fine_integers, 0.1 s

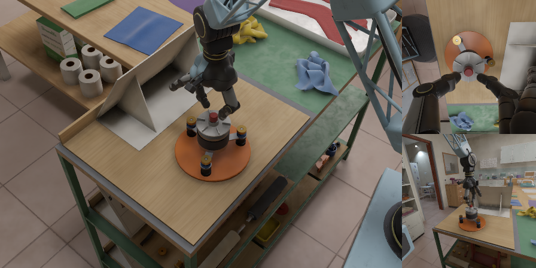R 617 -170 199, 0 0 -100, 97 -23 0, 35, tips 0 -30 176, 30 125 157, 0 28 178, -30 123 159. Camera 212 578 1102, 33 -55 -77, -86 -51 0
61741,-17039,19863,-24628,-19498,10,3494,0,-3025,17562,3034,12462,15680,0,2799,17805,-3034,12284,15872

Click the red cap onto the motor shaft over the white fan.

62743,-17145,19851,-24626,-19499,11,3543,0,-3004,17580,3034,12450,15694,0,2810,17813,-3034,12584,15572
